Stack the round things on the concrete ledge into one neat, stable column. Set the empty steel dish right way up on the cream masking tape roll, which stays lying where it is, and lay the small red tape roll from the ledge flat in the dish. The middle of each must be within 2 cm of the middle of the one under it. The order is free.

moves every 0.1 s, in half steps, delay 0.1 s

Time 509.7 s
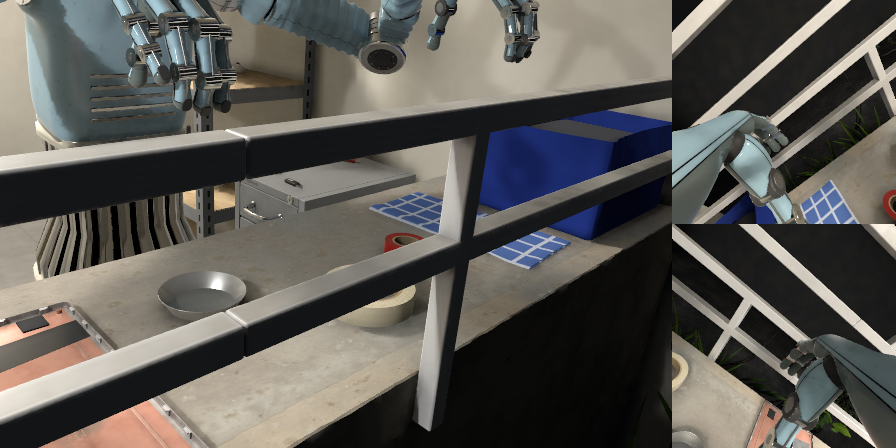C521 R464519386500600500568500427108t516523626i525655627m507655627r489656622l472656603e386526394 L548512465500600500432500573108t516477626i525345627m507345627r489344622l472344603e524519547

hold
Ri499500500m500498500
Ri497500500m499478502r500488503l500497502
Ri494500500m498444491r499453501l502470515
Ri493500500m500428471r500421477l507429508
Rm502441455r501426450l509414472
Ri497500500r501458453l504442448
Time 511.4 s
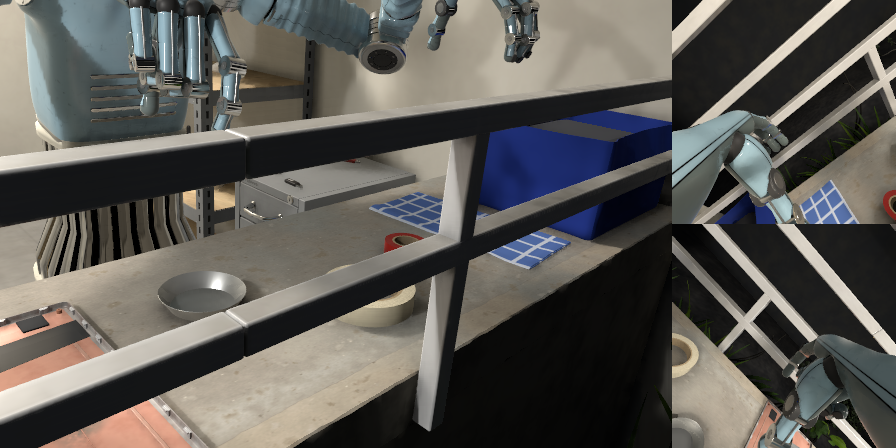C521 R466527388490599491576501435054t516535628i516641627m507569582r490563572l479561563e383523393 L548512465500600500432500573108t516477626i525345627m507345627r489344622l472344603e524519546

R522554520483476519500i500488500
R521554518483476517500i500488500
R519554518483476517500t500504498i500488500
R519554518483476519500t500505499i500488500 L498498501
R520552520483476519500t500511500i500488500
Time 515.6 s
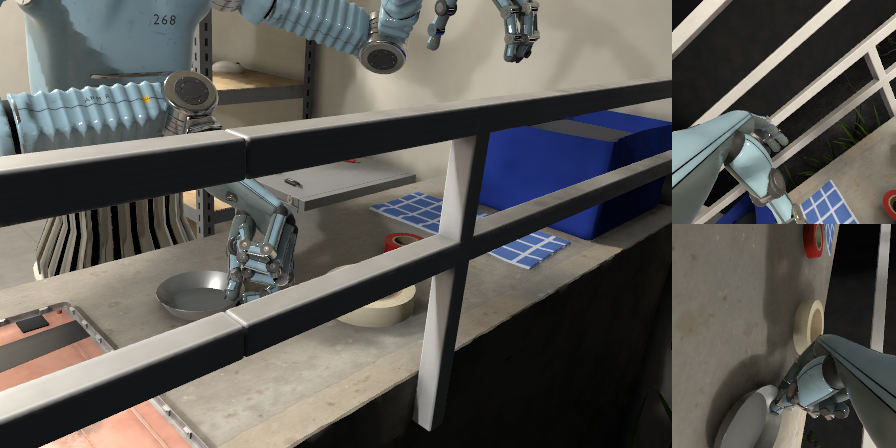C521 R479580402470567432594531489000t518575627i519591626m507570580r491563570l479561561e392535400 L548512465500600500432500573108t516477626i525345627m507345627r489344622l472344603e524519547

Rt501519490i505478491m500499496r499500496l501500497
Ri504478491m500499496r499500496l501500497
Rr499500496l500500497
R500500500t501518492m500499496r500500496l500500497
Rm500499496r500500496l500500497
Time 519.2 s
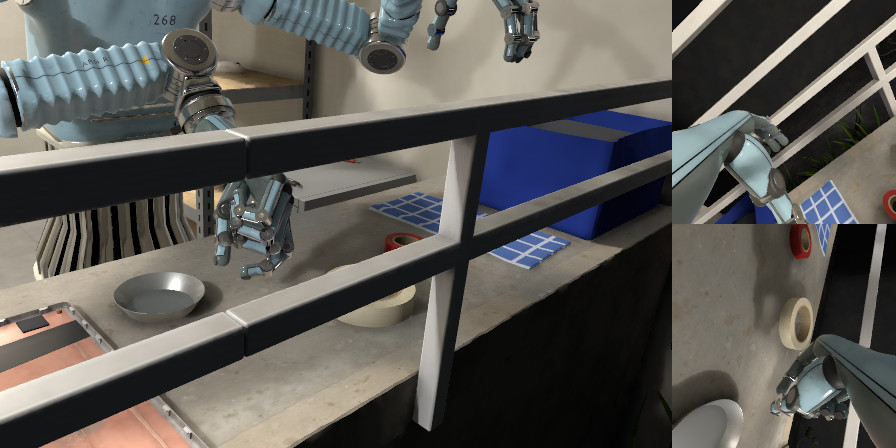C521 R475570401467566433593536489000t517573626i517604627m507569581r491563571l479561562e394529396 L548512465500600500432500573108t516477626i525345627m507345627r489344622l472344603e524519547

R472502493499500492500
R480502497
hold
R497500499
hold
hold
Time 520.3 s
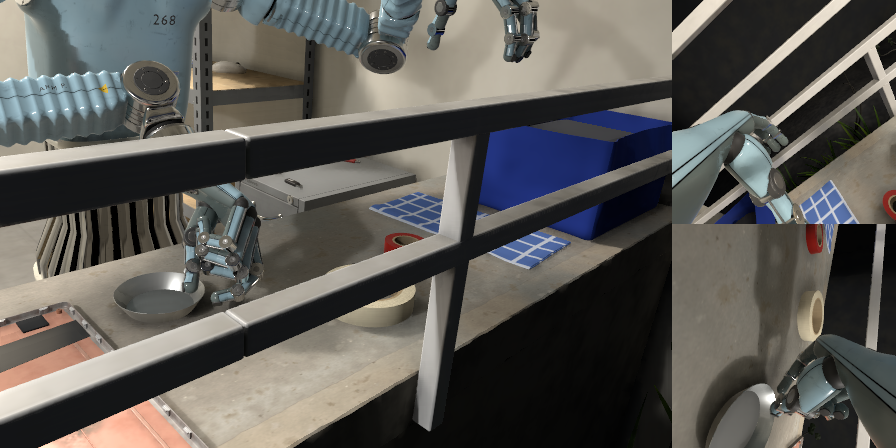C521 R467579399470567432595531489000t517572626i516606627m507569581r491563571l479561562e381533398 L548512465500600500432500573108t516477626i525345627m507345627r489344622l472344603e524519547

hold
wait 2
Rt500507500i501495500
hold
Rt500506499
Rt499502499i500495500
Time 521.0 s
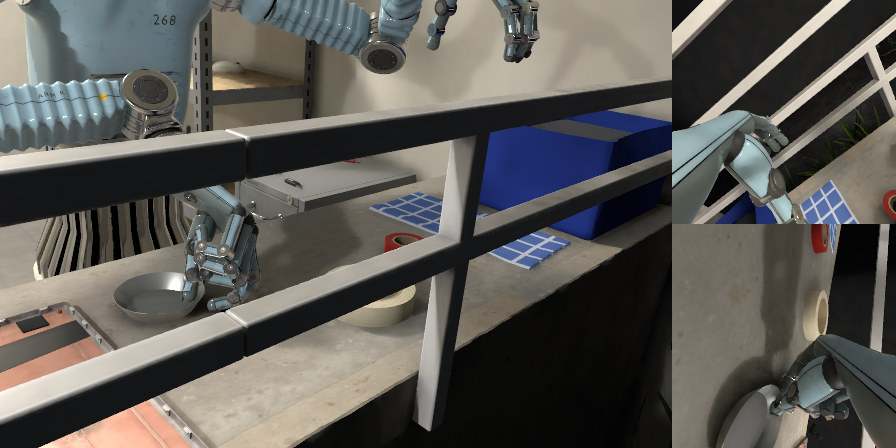C521 R467580400470567432595531489000t517574628i517603628m507571581r491563571l479561562e380534398 L548512465500600500432500573108t516477626i525345627m507345627r489344622l472344603e524519547

Rt499503499i500495500
Rt499495501i500495500
Ri501495500
Ri501495500
Rt499504497i500494498m500499499r500500499l501500499
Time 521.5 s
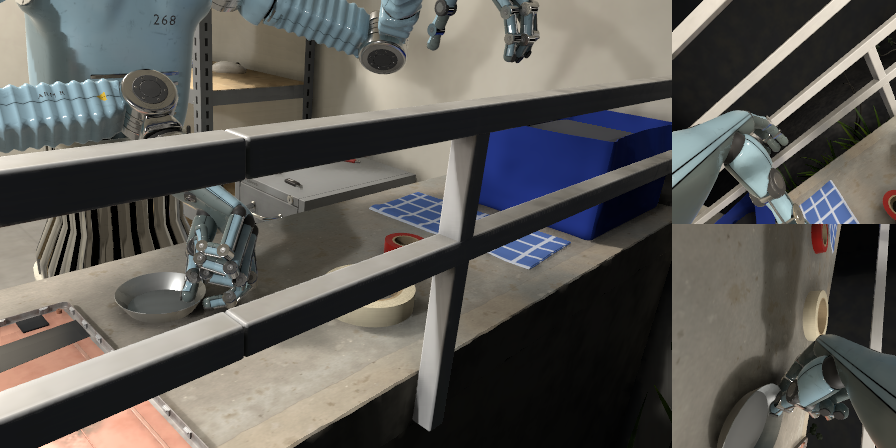C521 R467580400470567432595531489000t517572628i518598628m507570582r491563571l479561562e380534398 L548512465500600500432500573108t516477626i525345627m507345627r489344622l472344603e524519547

Rt499504498i500497500m500499500r500501501l501500500
Ri500499500
Rt499505500
hold
Rt499506499
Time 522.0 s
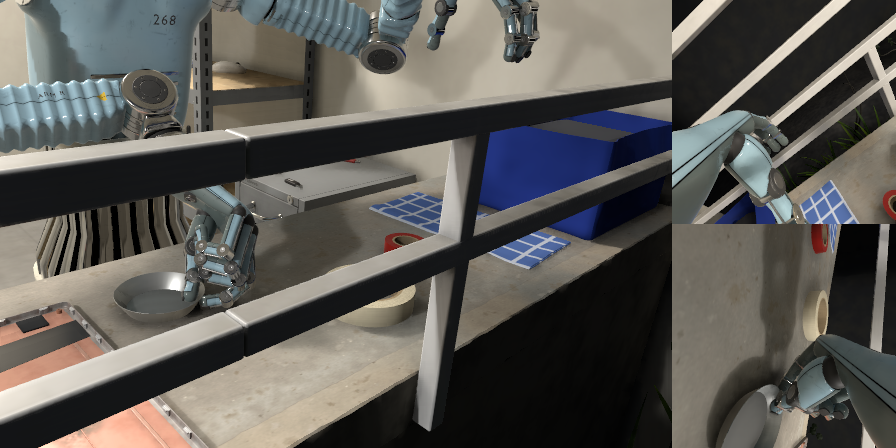C521 R467580400470567432595531489000t517575627i518594627m507570582r491563572l479561562e380534398 L548512465500600500432500573108t516477626i525345627m507345627r489344622l472344603e524519547

Rt499502499i501493498m500498498r500500498l501500499
Rt500509496i503484494m500498496r500499496l501500497
Rt500513495i504480492l501500496
Rt500514494i502483493m501499496r500500496
Rt500517491i502480492m501499496r500500496l501500497
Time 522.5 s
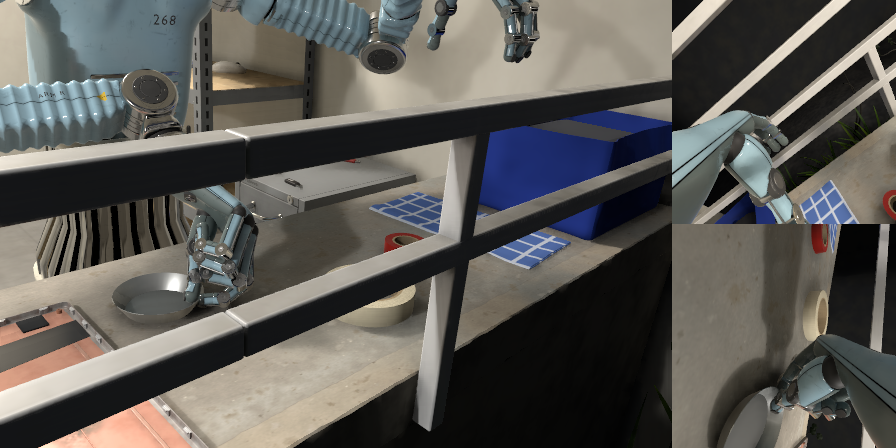C521 R467580400470567432595531489000t517576627i519589626m506570580r491562568l480561559e380534398 L548512465500600500432500573108t516477626i525345627m507345627r489344622l472344603e524519547

Rt501518491r500500496l501500497
Rt501519490i504478491m500499496r499500496l500500497
Rm500499496r499500496l500500497
Rr499500496l500500497
Rm501499496r500500496l500500497
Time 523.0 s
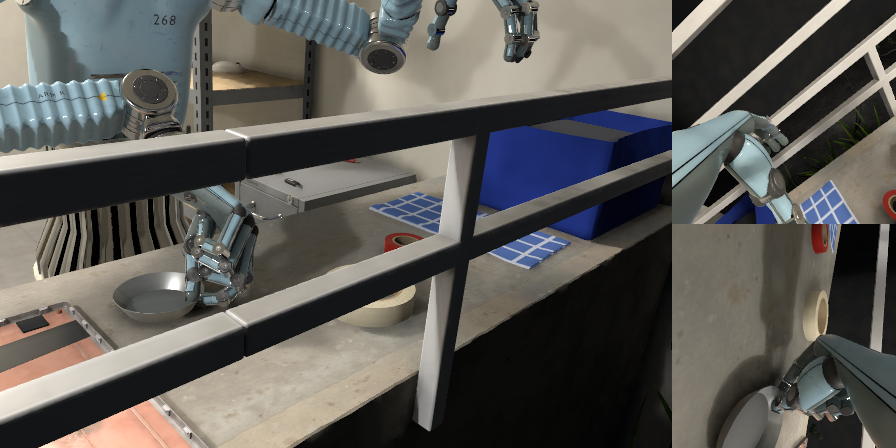C521 R467580400470567432595531489000t517576626i519589626m507569578r491562562l479561554e380534398 L548512465500600500432500573108t516477626i525345627m507345627r489344622l472344603e524519547

hold
Rt502519491m500499496r500501498l500501498
R500492500501500502500
R500480500500500506500m500499496r499502499
R502464499500500513500
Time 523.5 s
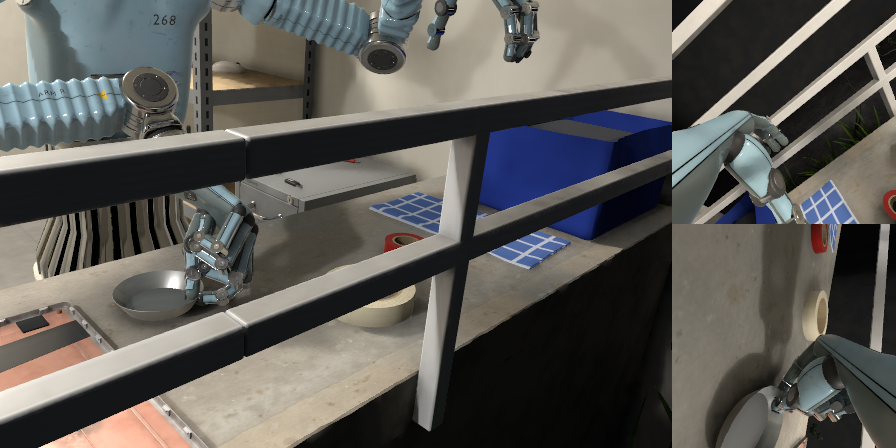C521 R467579400470567432594532489000t517576626i519589626m507569575r491562559l478562551e380533398 L548512465500600500432500573108t516477626i525345627m507345627r489344622l472344603e524519547

R507450502502502516500m500499496r499502499
R516450503502502516500
R529468504502500512500t503519491m500500496
R529484504503500508500
Rm500500496
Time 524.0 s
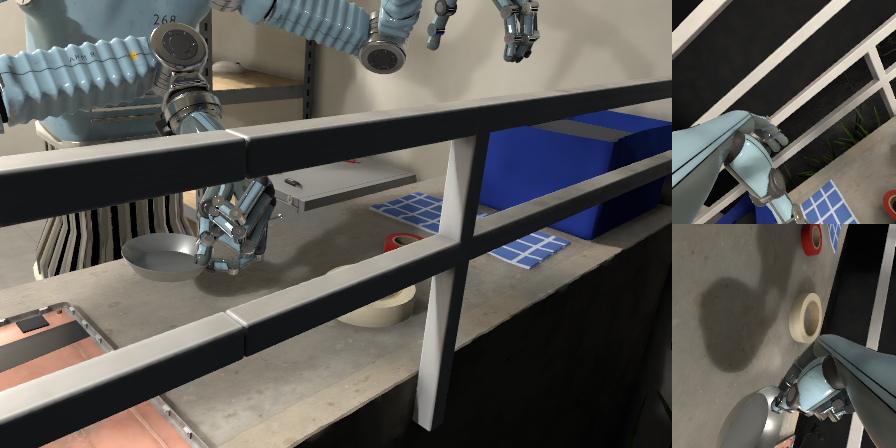C521 R471569400461564433590543490000t517576626i519589626m507570570r490564558l478562551e391528396 L548512465500600500432500573108t516477626i525345627m507345627r489344622l472344603e524519547

hold
hold
R500500500m500499498
R505500502
R530500506499498498500e526496501
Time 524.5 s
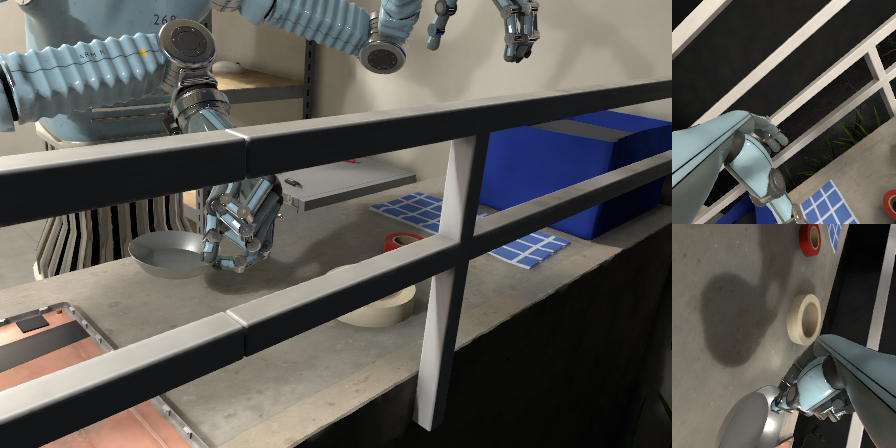C521 R472569400461564434589544489000t517576626i519589626m507570568r490564558l478562551e393528396 L548512465500600500432500573108t516477626i525345627m507345627r489344622l472344603e524519547

R557500511499494496500
R580500515499492496500
R591500516501490496500
R596500518501490496500
R596500518501490496500
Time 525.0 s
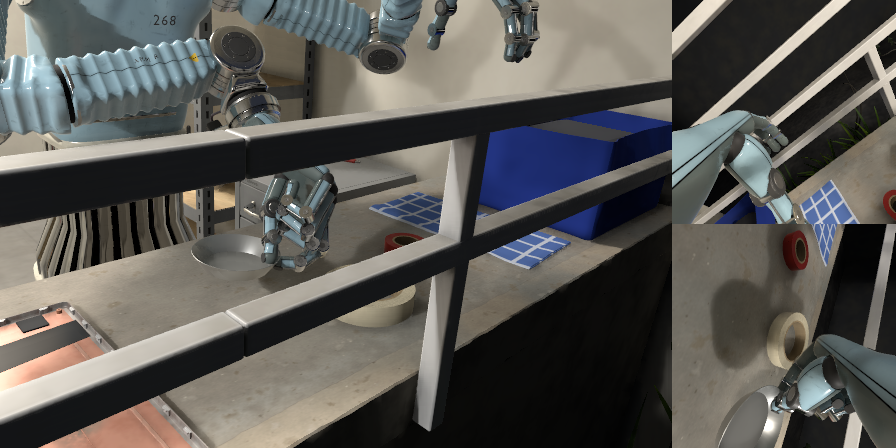C521 R491569404466564431591542495000t517576626i519589626m507570568r490564558l478562551e406528399 L548512465500600500432500573108t516477626i525345627m507345627r489344622l472344603e524519546

R594500519500490494500
R594500519502490493500
R593500517500490494500
R589498516500490494500
R571498514500492494500
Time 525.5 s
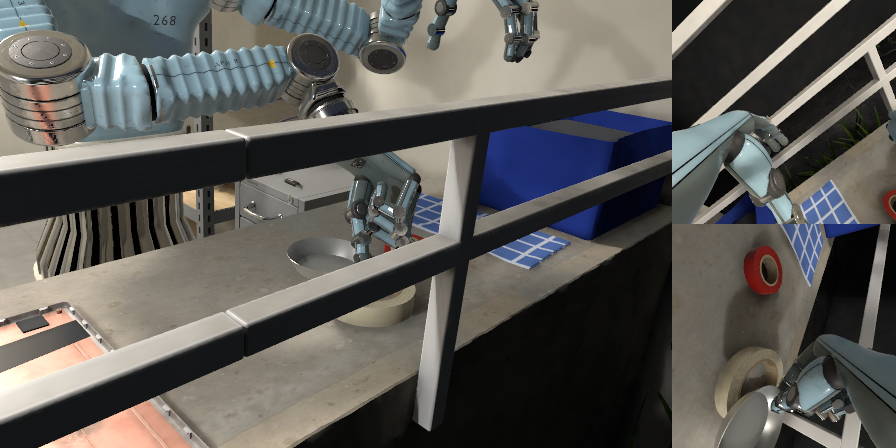C521 R517570409474566429592539502000t517576626i519589626m507570568r490564558l478562551e425526408 L548512465500600500432500573108t516477626i525345627m507345627r489344622l472344603e524519546

R553498511500492494500
R527500505
R507500502
hold
hold
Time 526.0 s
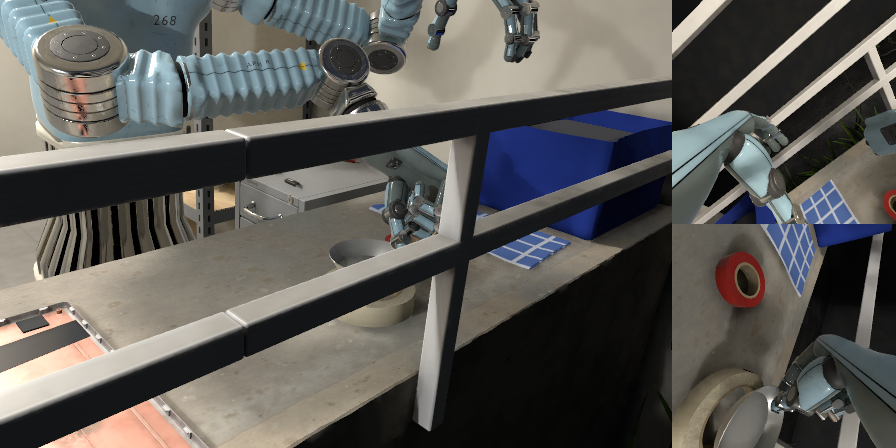C521 R527570411479566428593536505000t517576626i519589626m507570568r490564558l478562551e433525414 L548512465500600500432500573108t516477626i525345627m507345627r489344622l472344603e524519546

R502512499
R502524499
R499524498
R497516499
R498508501
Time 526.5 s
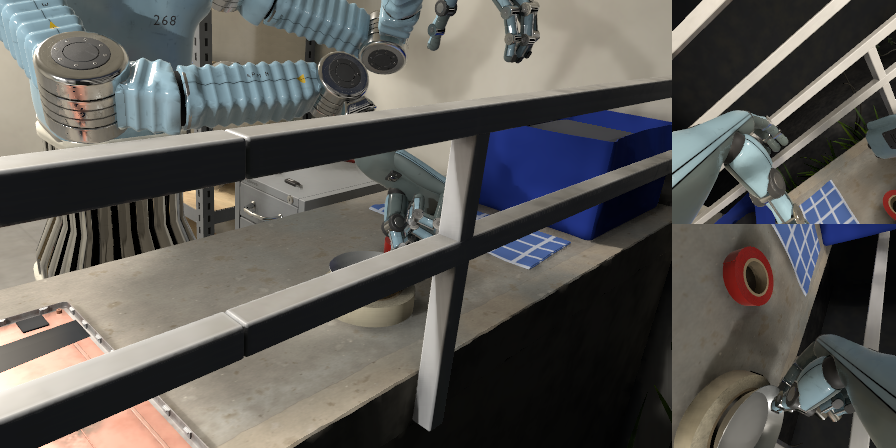C521 R527574410479566428593536506000t517576626i519589626m507570568r490564558l478562551e433527414 L548512465500600500432500573108t516477626i525345627m507345627r489344622l472344603e524519546

Rt504519491i504480491
hold
hold
R500498500t502510496i502489496
Rt499500500i500499500m500500501
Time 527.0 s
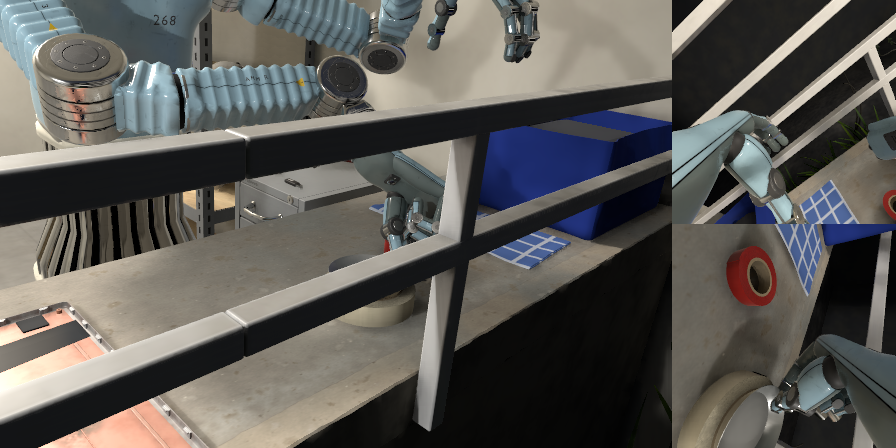C521 R527575410479566428593536506000t517576626i519589626m507570568r490564558l478562551e432527415 L548512465500600500432500573108t516477626i525345627m507345627r489344622l472344603e524519546

R500498500t500498500i500502500m500500501
R500498500t500497502i500504500m500501500
Rt499489500i498516500m500500502r500500502l500500502
Rt499488499i497520500m500498506r501497505l500500504
Rt500496499i498513500m500500506r500499508l501499507
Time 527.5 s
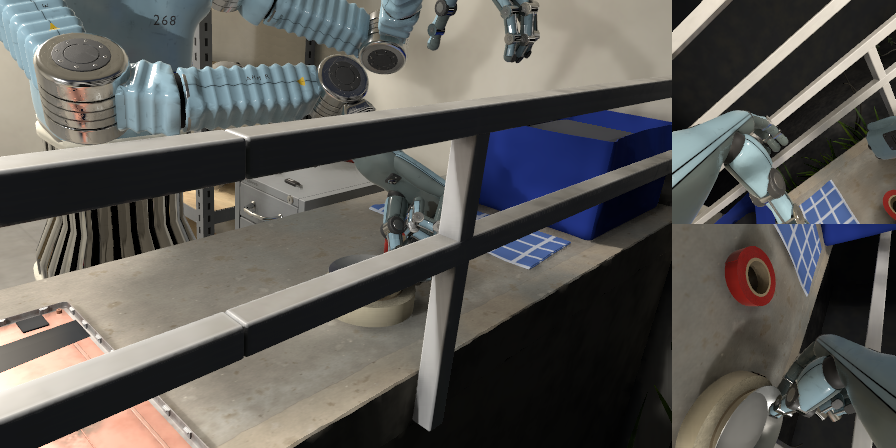C521 R528574410479566428593536506000t517568627i518600627m507570569r490564559l478562552e432527415 L548512465500600500432500573108t516477626i525345627m507345627r489344622l472344603e524519547

R500496500t500502500i499504500m500500509r500500505l501499504
R504482501t500507502i500499501r500500503l502498505
R509464501502500499500t500506501m500500506r500501504l502499504e511476494
R508448505516500496500t500503500r500502504
R503444514529500492500r500501504l501500502
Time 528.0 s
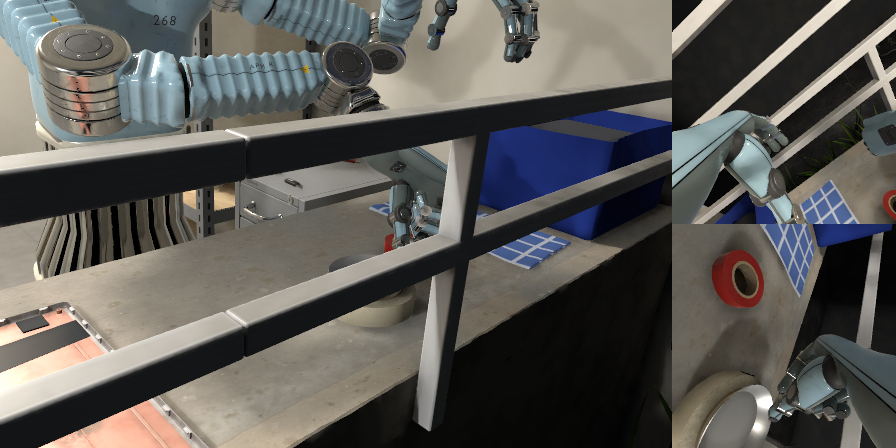C521 R529569411479568429593535506005t517568629i516608627m507571580r491563568l479560561e434525414 L548512465500600500432500573108t516477626i525345627m507345627r489344622l472344603e524519546

R496464531536500489500t499502499l500501502
R493490550536500489500t499503500
R491504557536500489500r500500501
R492510558537498491500l501500500
R491512557537498491500
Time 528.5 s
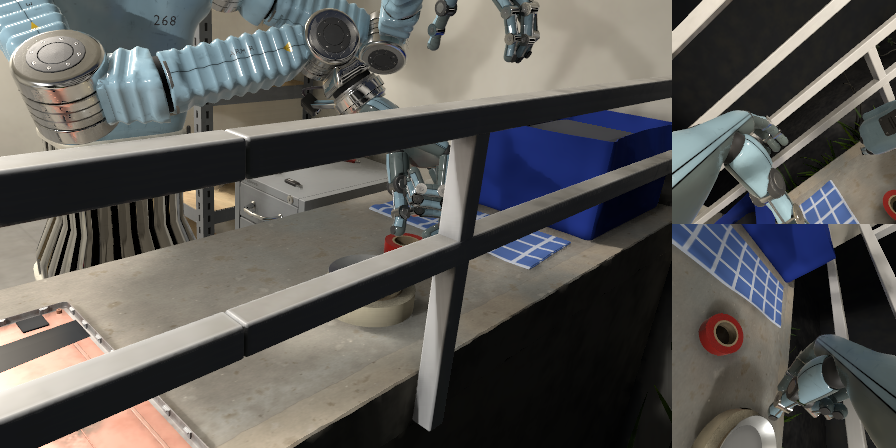C521 R528565423487589456596522516003t517569629i516608627m507571581r491563571l479561563e429527411 L548512465500600500432500573108t516477626i525345627m507345627r489344622l472344603e524519546

R492512558536500489500
R491512557538500488500
R491512557536500489500
R489512553535500490500
R491512546531498491500
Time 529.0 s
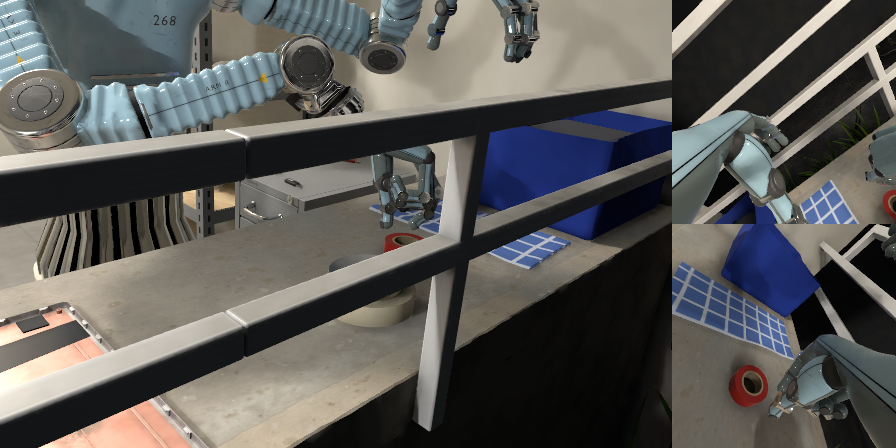C521 R526569440497599489597506522003t517570629i516608627m507570581r491563571l480561563e423537414 L548512465500600500432500573108t516477626i525345627m507345627r489344622l472344603e524519546

R495508527518498496500
R497504510506500498500
hold
hold
R500522500
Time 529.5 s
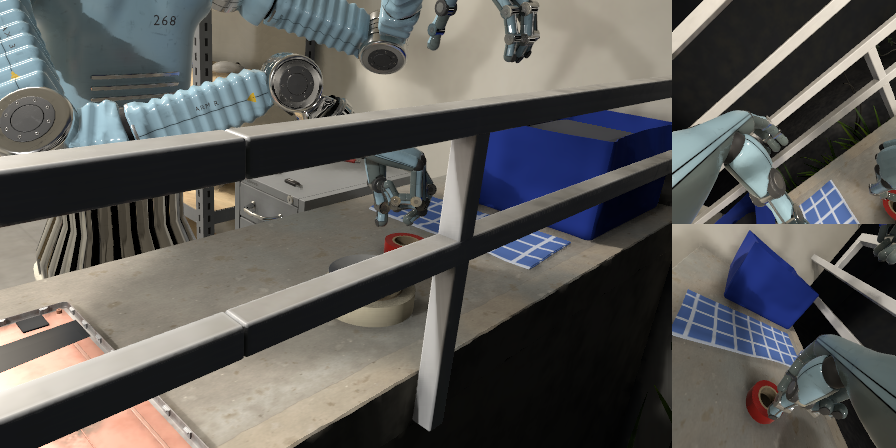C521 R525570446500600500597500523003t518570629i516608627m507570581r491563571l480561563e419543416 L548512465500600500432500573108t516477626i525345627m507345627r489344622l472344603e524519546

R500544500
R498546501
R498534501500500500500
R498518501
hold
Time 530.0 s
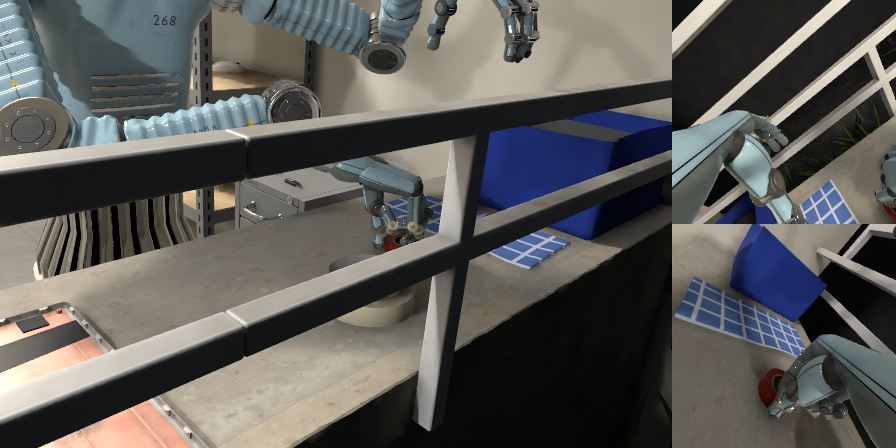C521 R525579446500600500597500523003t518570629i516608627m507570581r491563571l480561563e417546418 L548512465500600500432500573108t516477626i525345627m507345627r489344622l472344603e524519546

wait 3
Rt499505498i500495500
hold
Ri500495500
Rt498504499i500495500
R500500500t498509498i500495500
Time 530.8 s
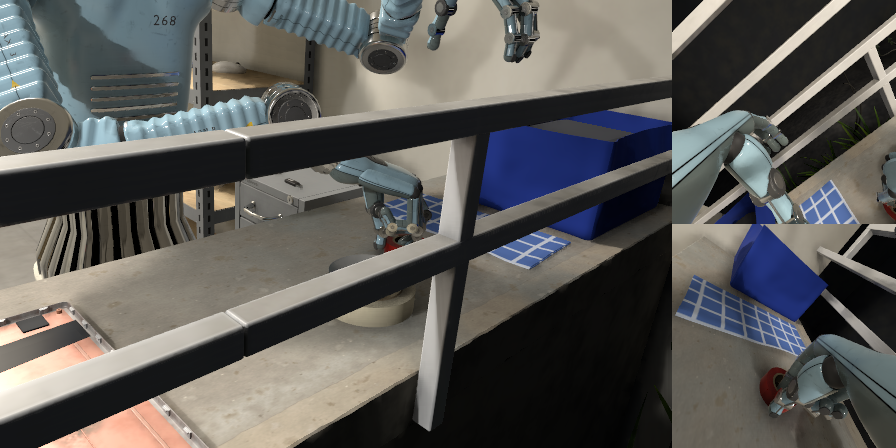C521 R525579446500600500597500523000t518572627i516605628m507570581r491563571l480561563e417546418 L548512465500600500432500573108t516477626i525345627m507345627r489344622l472344603e524519546

Ri501495500
Rt498504499i500498500
Rt498501499i501496499m500499500l500500499
Rt498504498i501492498m500499496r499500496l501500496
Rt499507497i502489497
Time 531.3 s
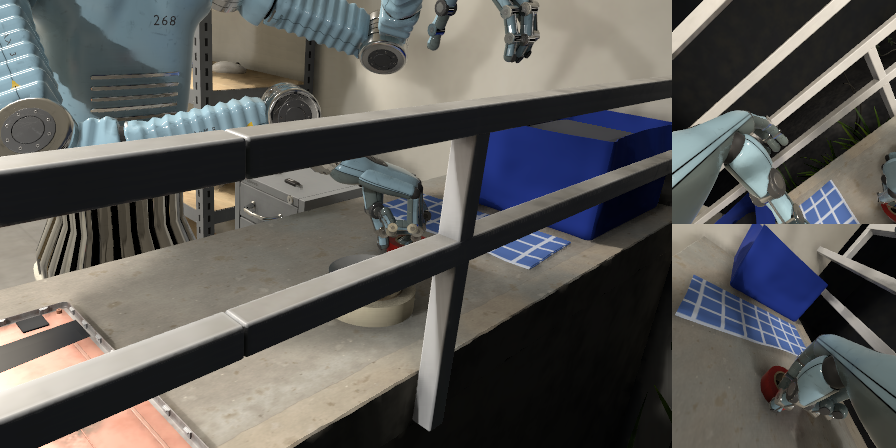C521 R525580446500600500597500523000t518577627i517603628m507569581r491563571l479561563e417546418 L548512465500600500432500573108t516477626i525345627m507345627r489344622l472344603e524519546

Ri501491498m501499496r500500496l501500496
Ri501491498m501499496r500500496l501500497
Rr500500496l501500497
Rr499500496l500500497
Rm500499496r499500496l500500497
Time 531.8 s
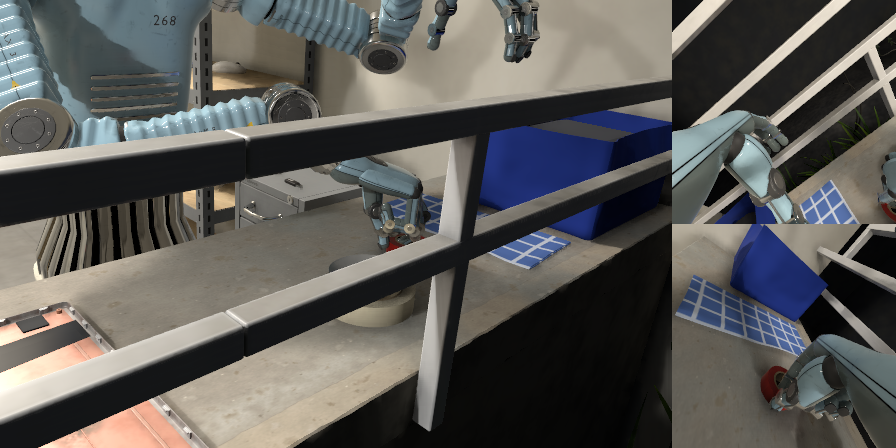C521 R525580446500600500597500523000t518577626i517601627m507569579r491563564l480561557e417546418 L548512465500600500432500573108t516477626i525345627m507345627r489344622l472344603e524519546

R500490500
R500476500r500500496l500501497
R499456498
R497436497
R494438489m501499496r499502499l500501498
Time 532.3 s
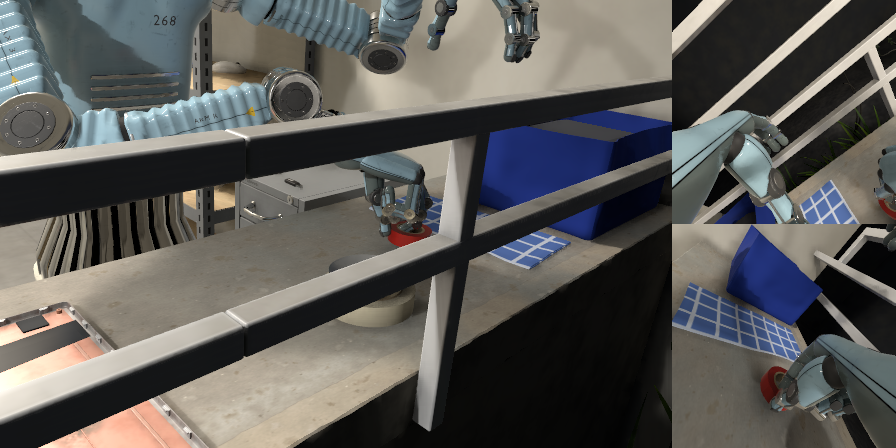C521 R525573445500600500597500523000t518577626i517601627m506569579r491563559l478562552e418544417 L548512465500600500432500573108t516477626i525345627m507345627r489344622l472344603e524519546

R489458474
R488480473
hold
R499498498
hold
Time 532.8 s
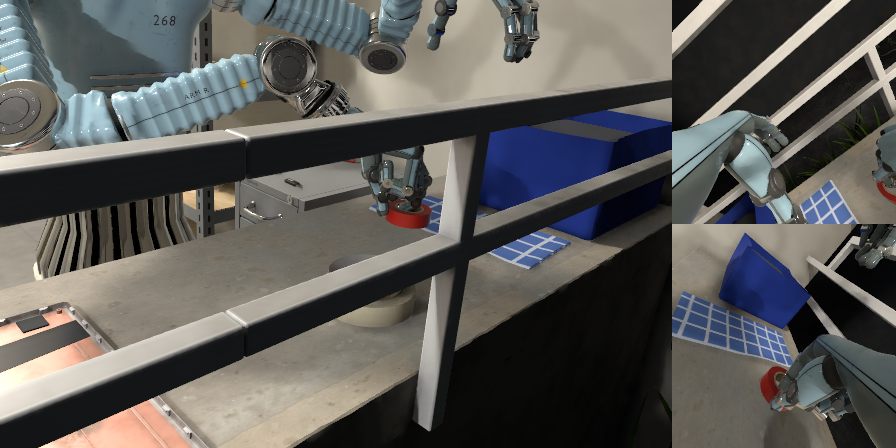C521 R523565441500600500597500523000t518577626i517601627m507569579r490564558l478563551e418540413 L548512465500600500432500573108t516477626i525345627m507345627r489344622l472344603e524519546

hold
R486500469
R472500436
R462502414
R460502408
